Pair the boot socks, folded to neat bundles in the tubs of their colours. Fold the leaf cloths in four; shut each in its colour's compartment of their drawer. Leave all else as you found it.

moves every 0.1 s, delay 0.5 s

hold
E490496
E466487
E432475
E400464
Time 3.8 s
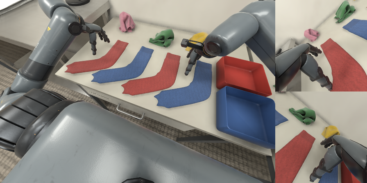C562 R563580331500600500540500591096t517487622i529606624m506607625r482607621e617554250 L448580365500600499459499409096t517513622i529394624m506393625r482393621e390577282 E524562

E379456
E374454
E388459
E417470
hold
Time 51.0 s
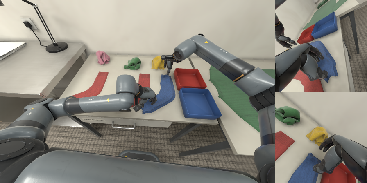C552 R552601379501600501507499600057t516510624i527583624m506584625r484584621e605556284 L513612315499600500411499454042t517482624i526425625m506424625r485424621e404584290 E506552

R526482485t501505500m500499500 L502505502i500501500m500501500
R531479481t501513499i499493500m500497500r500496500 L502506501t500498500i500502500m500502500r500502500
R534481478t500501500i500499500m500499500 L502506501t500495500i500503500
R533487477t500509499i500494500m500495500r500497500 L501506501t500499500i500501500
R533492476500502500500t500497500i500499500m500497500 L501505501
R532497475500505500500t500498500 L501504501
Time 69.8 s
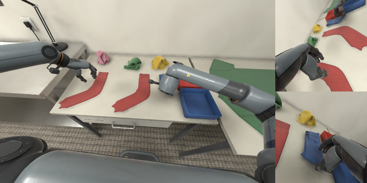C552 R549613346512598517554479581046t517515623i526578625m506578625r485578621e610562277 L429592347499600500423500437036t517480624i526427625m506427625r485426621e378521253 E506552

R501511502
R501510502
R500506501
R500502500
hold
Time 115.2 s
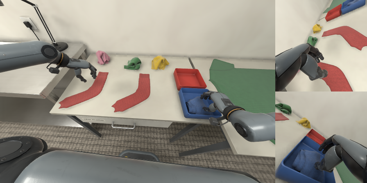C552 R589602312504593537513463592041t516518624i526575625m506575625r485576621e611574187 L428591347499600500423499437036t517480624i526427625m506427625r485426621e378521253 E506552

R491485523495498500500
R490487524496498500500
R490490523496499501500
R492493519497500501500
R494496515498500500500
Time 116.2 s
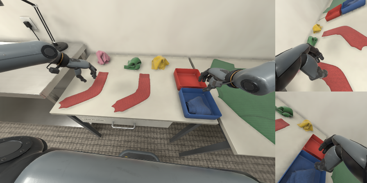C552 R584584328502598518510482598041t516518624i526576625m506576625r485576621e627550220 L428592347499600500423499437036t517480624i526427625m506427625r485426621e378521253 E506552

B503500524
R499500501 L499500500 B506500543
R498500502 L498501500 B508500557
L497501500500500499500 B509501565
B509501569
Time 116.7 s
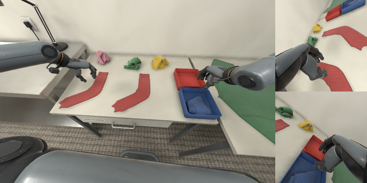C552 R583584330502599517510483598041t516518624i526576625m506576625r485576621e627547223 L428591347499600500423499437036t517480624i526427625m506427625r485426621e378521253 E506552

R499500499 B509501568
B508501562
B507500551
L501500500 B505500536
R501499499 B503500520
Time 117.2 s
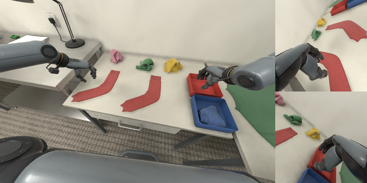C552 R583584331502599517510483598041t516518624i526576625m506576625r485576621e628547223 L428592347499600500423499437036t517480624i526427625m506427625r485426621e378521253 E506552

R502499499 L502499500
R502500499 L502499500
hold
hold
hold
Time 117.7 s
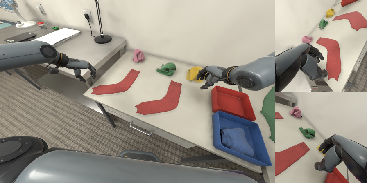C552 R582584330502599517510483598041t516518624i526576625m506576625r485576621e628547223 L428592347500600500423500437036t517480624i526427625m506427625r485426621e378521252 E506552

hold
hold
R490500507 L501500500500501500500
R480500514499502500500e501492529 L501500500500502500500
R475500518498503500500e500518540 L501501500500503500500
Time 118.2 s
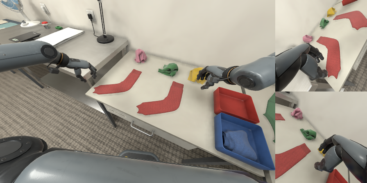C552 R583584330502599517510483598041t516518624i526576625m506576625r485576621e628547223 L428591347500600500423500437036t517480624i526427625m506427625r485426621e378521253 E506552

R470501520499502501500e496535545 L501501500500504500500
R468502521499502501500i500499500e491532549 L502500500500504500500
R465501524499502500500e485526554 L502500499500504500500
R460502527498503500500t500501500m500499500r500499500e480524557 L502502499500505500500
R458503527498503500500e474520555 L502502500500505500500
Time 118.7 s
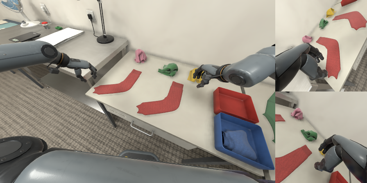C552 R577584334502599516512484598041t516518624i526576625m506576625r485576621e628545229 L429592347500600500421500438036t517480624i526427625m506427625r485426621e378521254 E506552

R460505526498503500500e472516548 L502503500500505500500
R462506525499503501500 L502503500500505500500
R464506525499503501500 L502503500500505500500
R465507524498503500500 L502503500500505500500
R466508524498503500500i500499500 L502504501499505500500
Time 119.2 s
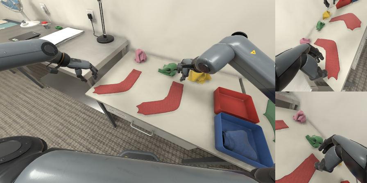C552 R559585347502599512517488598040t516518624i526575625m506575625r485575621e621560257 L430592347499600500417500445036t517480624i526427625m506427625r485426621e377522255 E506552

R468509524499503501500e469505526 L502504501499505500500
R469510524499503501500e467505524 L502504501500505500500
R469510524499503501500t500501500m500499500r500499500 L502505501500505500500
R470510523499503501500 L502506501500505500500
R471511523498503501500e470489519 L501507501500505500500
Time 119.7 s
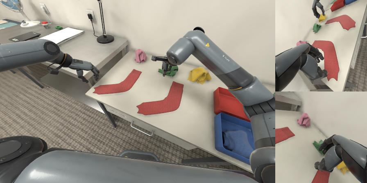C552 R539589360502600508523492597040t517519624i526575625m506575625r485575621e605566280 L431594347499600500412499453036t517480624i526427625m506427625r485426621e377525257 E506552

R472512522498503501500e471484518 L501507501500505500500
R473513522499503501500i500499500e469489515 L502507502500505500500
R474514521499503501500e467490513 L502507502500505500500
R475514522499503501500e466489511 L501508502500504500500
R476516522499503501500e464491509 L502511502500505500500
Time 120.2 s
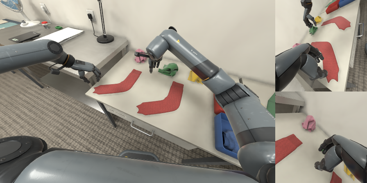C552 R522594373501600504528496596038t517519624i526574625m506574625r485574621e587566294 L432597348499600500408499462036t517480624i526427625m506427625r485426621e377528260 E506552

R477522520500503501500e464492507 L502518502500505500500
R478527519500504501500e461494504 L502525503500505500500
R481528517501504501500e461494502 L501529503500504500500
R485526514501503500500e463495499 L501529503500504500500
R490521511501502501500e470495498 L502524502501503500500
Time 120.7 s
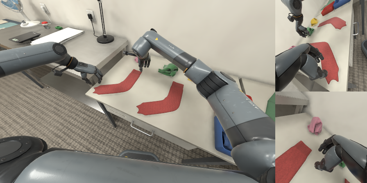C552 R507602385501600500534499594037t517520624i526573625m506574625r485574621e569559302 L433601349499600500405499470036t517480624i526427625m506427625r485426621e377532264 E506552

R493515507501502501500e477499497 L502517501501502500500
R497507504 L501508500
hold
hold
hold
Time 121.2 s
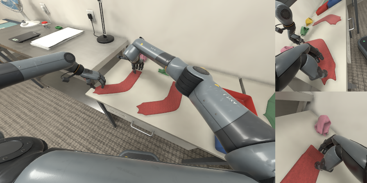C552 R497615394501600500539500592037t517520624i526573625m506574625r485574621e547555304 L434615350499600499402499479036t517480624i526427625m506427625r485426621e378540269 E506552

R501501500 L500501500
R500506500 L500506500
R500509500 L500509500
R500508500 L500507500
R501504500 L500504500
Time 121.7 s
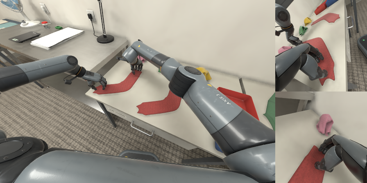C552 R495618395501600500541499591037t517520624i526573625m506574625r485574621e541555303 L434618351499600500402499480036t517480624i526427625m506427625r485426621e378542271 E506552

R501505500 L500504500
L500504500i500499500
R500504500
Rt500501500
hold
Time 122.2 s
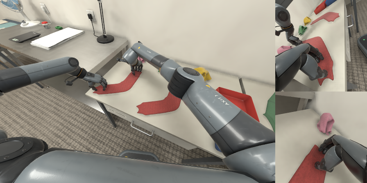C552 R495620396500600501541499591037t516520624i526573625m506574624r485574621e540556303 L434620351499600500402500480036t517480624i526427625m506427624r485426621e378543272 E506552

Ri500501500
Rt501500500
hold
Rt500502500i500497500m500497500r500497500 Lt500499499r500503500
Rt501508499i500496500r501494500 Lt501489498i500505499m500502499r501506500
Rt502520495i499490498m500495498 Lt501480496i499510498m500505499
Rt503529491i499485496m500492497r500496500 Lt502475493i499514497m500507498
Rt502525491i499486496m500492498r500497500 Lt502476491i499515496m500509498r500502500
R501503500t501513496r500496500 Lt502486495i499510498m500507499r500504500
Rt500501501i500497500m500497501r500495500 L499502500t500499501i500504500m500503501r500505500
R501503500t500496503i500499501m500499501r500495500 L499503500t500504503i500502501r500505500
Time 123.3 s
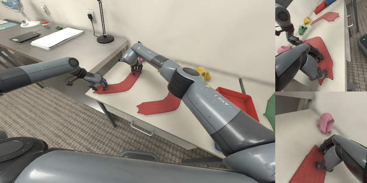C552 R495620396500600501541499591033t517522623i526572624m506572624r485571621e540556303 L434621351500600501402500479033t517477623i526428624m506427624r485429621e378543272 E506552

Rt499493503i500500501m500500501r500496500 Lt499506503i500501500r500505500
Rt499493503i500501501m500500501r500497500 Lt499507503i500500501m500500501
Rt499494502r500498500 Li500499501
Rt499492503i500503502m500502502r500501500 Lt500506502i500497501m500498501r500499500
Rt499489503i500505502m500504502r500505500 Lt500509502i501494501m500496501r500495500
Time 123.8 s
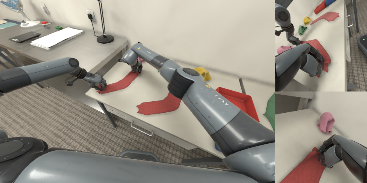C552 R495621395500600501541499591000t518546617i525560622m506563622r486564621e540556303 L434621351500600500402500479000t518454618i525440622m506438622r486436621e378544272 E506552

Rt499487503i501507501m500505501r499506500 Lt499511502i501493501m500496501r499493500
Rt499488503i501507501m500505501 L500504500t499510502i501493502m500496501
Rt499488502i501507501m500504501 Lt499509502i501494502m500496502
Rt499494502i500503501m500502501r500498500 Lt500503501i500496501m500498501r500502500
Rt500502500i500499500m500499500r500495500 Lt501494499i500501500m500501500r500506500
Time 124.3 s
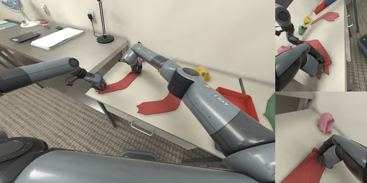C552 R495621396500600501541499591004t518540620i525560623m506562623r486560621e540556303 L434621351500600501402500479006t517462621i525441623m506438623r486440621e378544272 E506552

R500505501t501510498i500494499m500497499 L500504500t502486497i500505499m500503499
Rt502517494i499490497m500495498 Lt502482495i499508498m500505499
R501504501t503521492i499488496m500494498 Lt502481493i499510497m500506498
Rt502519491i499489496m500493498r500498500 Lt502481492i499511496m500507498r500502500
R500503500t503519491i499488496m500494499 L499503500t503480490i499513495m500507498
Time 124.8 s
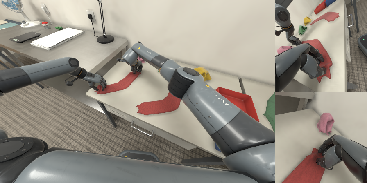C552 R495620396500600501541499591017t517532622i525566624m506566624r486566621e540556304 L434621351499600501402500479021t516472623i525435624m506434624r486434621e378544272 E506552

Rt503519490i499486495m500494498r500498500 Lt503479489i499514495m500507498r500502500
Rt503518491r500498500 Lt503481490r500502500
R501504500t503515493i499487496m500495499r500497500 Lt503483492i499513496r500502500
Rt504516492i499486495m500493498 L499504500t504480490i499515495m500507498r500502500
Rr500498500 Lt504479489i499516494r500502500
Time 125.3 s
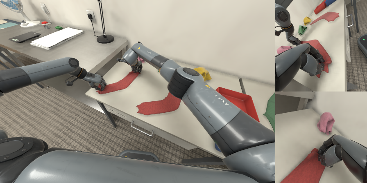C552 R495621396500600501541499591000t518546619i525559622m506559622r486561621e540556303 L434621351500600500402500480000t518456620i525441623m506440623r486440621e378544271 E506552

Rt504519490i499484493m500492497r500498500 Lt504477488i499517493m500508497r500502500
Rt504520489i499483493m500491497r500498500 Li499518493
Lm500509496r500501500
Rr500499500 Lt504477487r500501500
Rt504521488i499482492m500490496r500498500 L500504500t505476487i498518492
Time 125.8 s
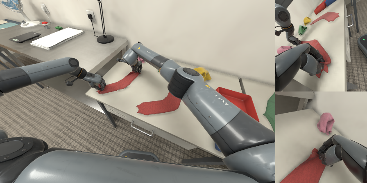C552 R495621396500600501541499591000t517550618i524557623m506558623r487557621e540556303 L434621351500600500402500479000t517454619i525441623m506442623r487443621e378544272 E506552

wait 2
R500497499 L501496501i498519492r500501500
R500488499t505522488 L502486501
R501476498 L505475501
R502468496i499482492 L508468500m500510496
R504465496t505522487m500489495r500499500 L510466500
R505466497 L512467501
R509468498i498481491 L514468502t505475486
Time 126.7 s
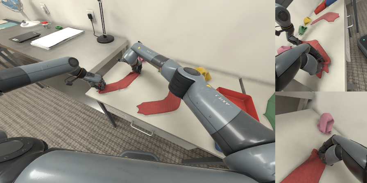C552 R495619395501600501541499591000t516550619i524556624m506557624r487553621e541556303 L434619351500600500402500479000t517453620i525441624m506442623r487446621e378543271 E506552

R513467498 L518468502
R518468498 L521467500r500501500
R521469498 L524468500
R524474498 L525473499
R525479497 L525479498i498520492e505496510
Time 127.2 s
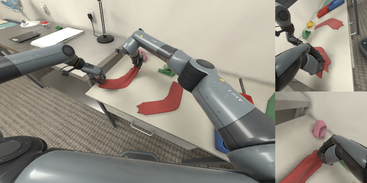C552 R497603394500600501541499591000t516550619i524556624m506557624r487552621e548549305 L439603351499600500402499479000t517454620i525442624m506443624r487446621e378538270 E506552

R526486495e526499498 L526487495
R526492494 L527492493
R528496493 L528495491t505474486i498520491m500510496
R530497491 L530496489
R532497489 L532497488r500501500
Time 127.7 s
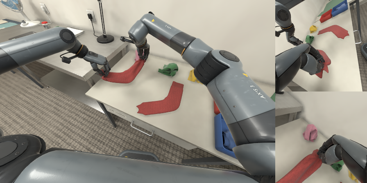C552 R508587392500600501541499591000t516550619i524556624m506557624r487552621e559542305 L451587351499600500402499479000t517454620i525441624m506443624r487447621e380536273 E506552

R533497488 L534497487i498521491m500511495
R534498488 L534498486t505474485
R535499487 L534499485
R534499485 L534499484
R532499484 L533499484e509502514
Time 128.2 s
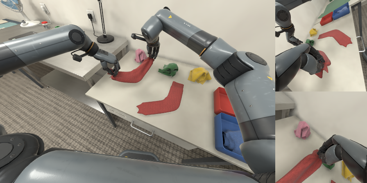C552 R523583388500600501541499591000t516550619i524556624m506557624r487552621e575542302 L466583347499600500402499479000t517453620i525442625m506443624r487447621e382536278 E506552

R530499483e526503482 L531500482e509501513
R528499482 L529500481
R527500480 L528501480
R526500479 L527501479
R526501477 L526500477
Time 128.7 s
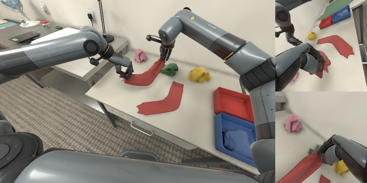C552 R541582381500600501541499591000t516550619i524556624m506557624r487552621e592542295 L485582339499600500402499479000t516454620i524442625m506443624r487448621e386539285 E506552

R526500477 L525500475
R525500476 L524500475
R525501476 L524500475
R524501476 L524501475
R523501475 L523502475
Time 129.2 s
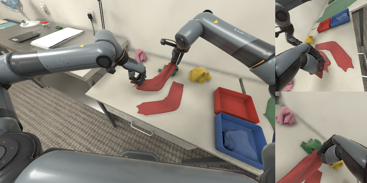C552 R556582370501600501541499591000t516550619i524556624m506557624r487552621e606542284 L500582328499600500402499479000t516454620i524442625m506443624r487448621e392541293 E506552

R523503474 L522503474
R521504474 L521504473500501500500e520519514
R517504476 L518505474e529562511
R513504480 L513505479e539596500
R510504484 L509504485e542590490
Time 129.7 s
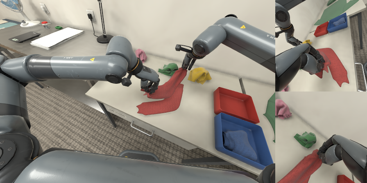C552 R569583357500600501541499591000t516550619i524556624m506557624r487552621e617540269 L513582315499600500402499479000t516454620i524442625m506443624r487448621e399543300 E506552

R508503487 L507503488e539566485
R505502490 L505502491e527539488
Le512516494
R500500500
L499500501500500500500
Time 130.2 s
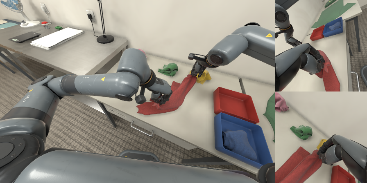C552 R579585345501600501541499591000t516550619i524556624m506557624r487552621e624535252 L523585302499600500402499480000t516454620i524442625m506443624r487448621e413567305 E506552

hold
hold
hold
hold
hold
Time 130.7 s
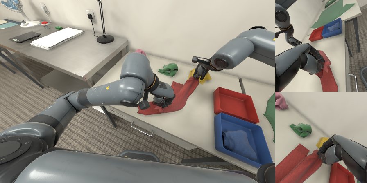C552 R581586342500600501541499591000t516550619i524556624m506557624r487552621e625533248 L524585299499600500402499480000t516454620i524442625m506443624r487448621e425586300 E506552

hold
hold
hold
Re499495500
Re498488499
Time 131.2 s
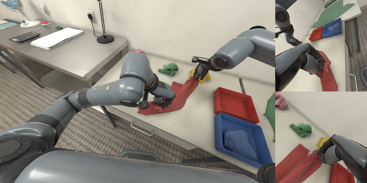C552 R581586342500600500541499591000t516550619i524556624m506557624r487552621e625533248 L524585299499600500402499480000t516454620i524442625m506443624r487448621e425586300 E506552

Re498487499 L500500500
R500499500e498488499
Re498489499
R500500501 L499501501
R497502503501499499500e498496504 L497503504
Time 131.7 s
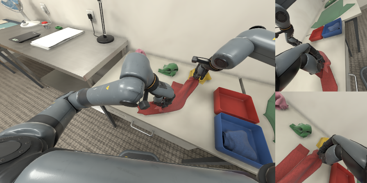C552 R581586342500600500541499591000t516550619i524556624m506557624r487552621e624532248 L524585299499600500402499480000t516454620i524442625m506443624r487448621e425586300 E506552

R495505505503498499500 L495505507
R493507506505498498500 L495509508
R494511505506498497500 L495512506
R497515503507498497500 L497515504
R498517501508499497500 L498516502
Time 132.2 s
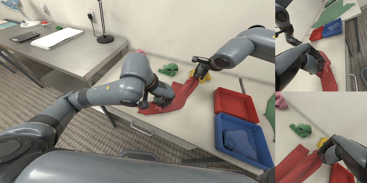C552 R581586342501600501541499591000t516550619i524556624m506557624r487552621e623527248 L524586299499600500402499480000t516454620i524442625m506443624r487448621e425586300 E506552

R498516500508500497500 L498516501
R496516502508500497500 L497515502
R495514506509500496500 L495514506
R494513508509500496500 L494513509
R493513509508500497500 L493513510
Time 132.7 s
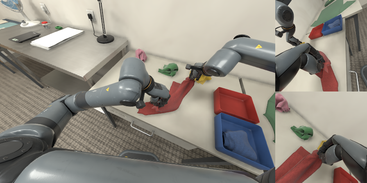C552 R578591345505599511537488592000t516550619i524556624m506557624r487552621e623527250 L522592303499600500402499480000t516454620i524442625m506443624r487448621e420588297 E506552

R493514509507500497500 L493513509
R494513509507501497500 L494512509
R494512509506500498500 L494512509
R494512509506500498500 L494513509
R494513509506500498500 L494513509
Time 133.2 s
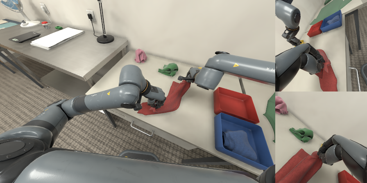C552 R576599348511596526536471589000t516551619i524555624m506557624r487552621e623531253 L520600306499600500402499480000t516454620i524442625m506443624r487448621e416590293 E506552

R494513508505500498500 L494513508
R492514508505500498500e492506517 L494512507
R490514506504500499500e484484527 L495511506
R496510506504500498500e477464531 L496510505
R501506505504500498500e476462527 L496508503
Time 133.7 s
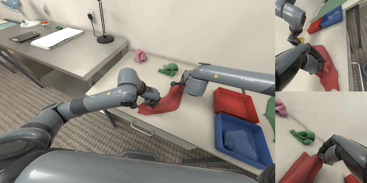C552 R573606354515591537534460585000t516551619i524555624m506557624r487552621e621538260 L516607311499600500402499480000t516454620i524442625m506443624r487448621e411591289 E506552

R502504503503501498500e477470522 L497506502
R503502501e485483513
hold
hold
L500500500
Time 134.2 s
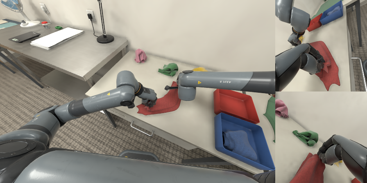C552 R570612358518587545532451581000t516551619i524555624m506557624r487552621e615533272 L514613314499600500402499480000t516454620i524442625m506443624r487448621e409592286 E506552

hold
hold
hold
R500495498498500501500 L501494498
R501488496497500501500 L502487497
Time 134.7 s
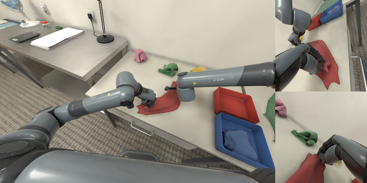C552 R571613358519586546533450580000t516551619i524555624m506557624r487552621e608525278 L513614314499600500402499480000t516454620i524442625m506443624r487448621e408592286 E506552

R502481493495500502500 L504481495
R503477491494499502500 L505477493
R505476490493500503500 L505476491
R506477489493500503500 L506477491
R506477489493500503500 L507478490
R506478489492500503500 L508477490
R508477489491500503500 L509476489
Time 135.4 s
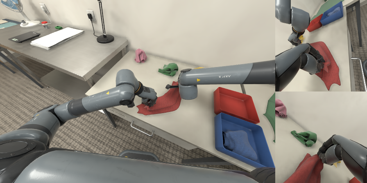C552 R571609357518589542533454582000t516551619i524555624m506557624r487552621e610522274 L514609313499600500402499480000t516454620i524442625m506443624r487448621e409591287 E506552

R509476489490500504500 L509476488
R511478488490500504500 L510478486
R511482488491500504500 L511482485
R511489488491500504500 L510490485e515500507
R510496489492500503500 L509497487e515507501
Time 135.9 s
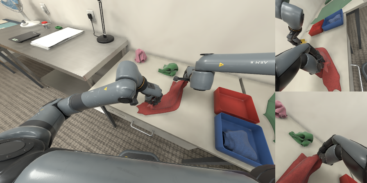C552 R574597350513594531535467587000t516551619i524555624m506557624r487552621e615515261 L518596308499600500402499480000t516454620i524442625m506443624r487448621e414588294 E506552

R509501490493500503500 L508502489e515513496
R507503492495500502500 L506504491e514514494
R504503495 Le508509496
hold
L500500500
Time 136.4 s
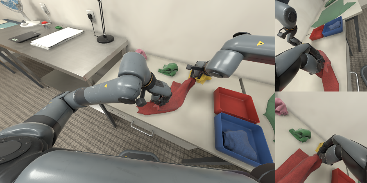C552 R579587344506599514537485592000t516551619i524555624m506557624r487552621e619514248 L523586301499600500402499480000t516454620i524442625m506443624r487448621e422585300 E506552

L500500500
hold
hold
R500503500501500500500 L500504500
R500507500502500500500 L499508499e499507493
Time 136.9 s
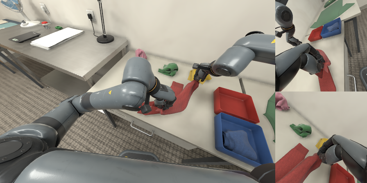C552 R582587340503600507537492593000t516551619i524555624m506557624r487552621e620516244 L525587297499600500402499480000t516454620i524442625m506443624r487448621e427590298 E506552

R500512500503500499500 L499512499e497509491
R500514500504500498500 L500515499
R499515501506500498500 L499516501
R498515502507500498500 L498515503
R496514504507500497500e497498512 L496514505
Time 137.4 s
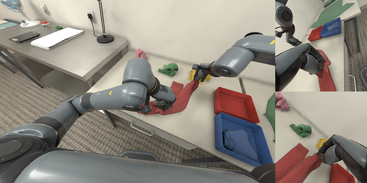C552 R582588340504600508537492592000t516551619i524555624m506557624r487552621e621516244 L526589297499600500402499480000t516454620i524442625m506443624r487448621e427590298 E506552

R494514507507500496500 L494514508
R492513508507500497500 L493513509
R493513508507500497500 L493513510
R493511508507500497500 L494512509
R493511508506500498500 L494511509
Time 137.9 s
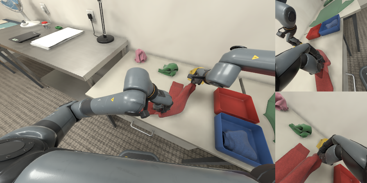C552 R581596341507598517537481591000t516551619i524555624m506557624r487552621e621517246 L525597298499600500402499480000t516454620i524442625m506443624r487448621e424594294 E506552

R493511509506500498500 L493510509
R492511509506500498500 L492510509
R492511509505500498500 L492511510
R493511509505500498500 L493511509
R493512510505500498500 L494511509
